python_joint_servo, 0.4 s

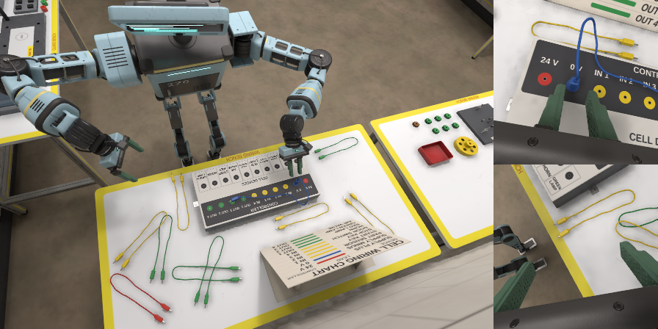R joints -10 117 43 114 126 -59 -37, 473 -271 214, 15 45 -88, 95 -31 0, 110. L joints 118 58 -96 106 -126 59 -120, 626 313 104, 63 0 -77, 1 -100 1, 28. Torso joints 381. Base. Camera 988 -89 1056, -42 20 -88, 32 95 7
right.servo_j([-0.175, 2.036, 0.746, 1.988, 2.194, -1.033, -0.647])
right.gripper.move(0.110)
left.servo_j([2.055, 1.019, -1.683, 1.854, -2.195, 1.030, -2.094])
left.gripper.move(0.028)
torso.move(0.381)
base.move(0.000, 0.000, 0.000)

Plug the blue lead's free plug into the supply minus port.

right.servo_j([-0.174, 2.036, 0.746, 1.989, 2.193, -1.032, -0.647])
left.servo_j([2.116, 0.956, -1.618, 1.801, -1.951, 1.183, -2.043])
